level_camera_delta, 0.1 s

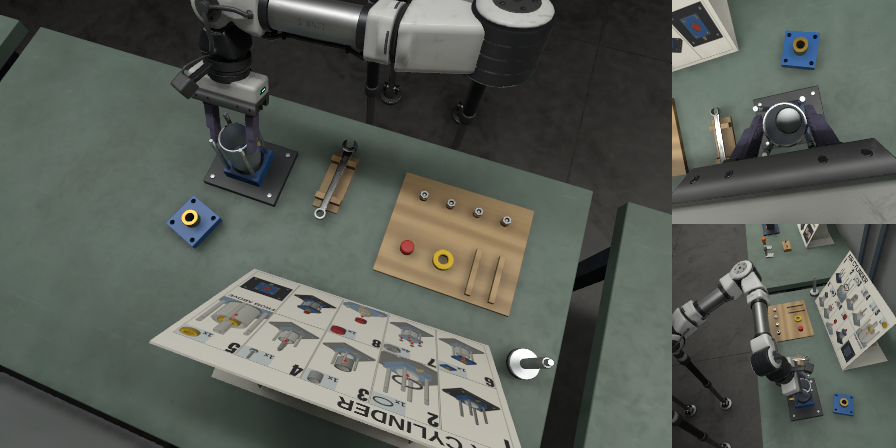R -206 627 371, -15 89 -42, -94 1 35, 57. Base. Camera 747, -5 94 33, 100 5 0

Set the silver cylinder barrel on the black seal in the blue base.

R500508500500500500490
